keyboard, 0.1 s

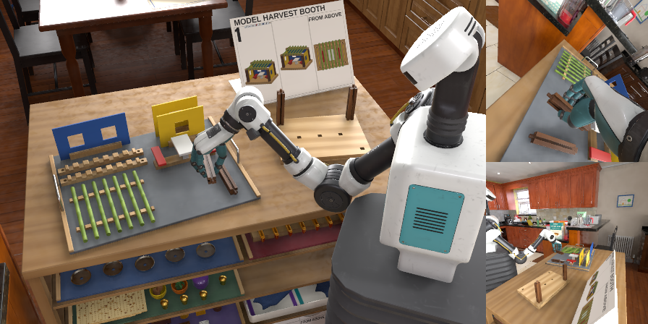R -109 975 1140, -8 100 -2, -95 -8 -30, 15, tips 17 30 124, 22 60 126, 5 60 125, -12 58 122, -28 56 109. Base. Camera 1076, -1 64 77, 100 2 0

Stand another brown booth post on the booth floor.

> d1 r3 s3 k3 e1 j1 x15
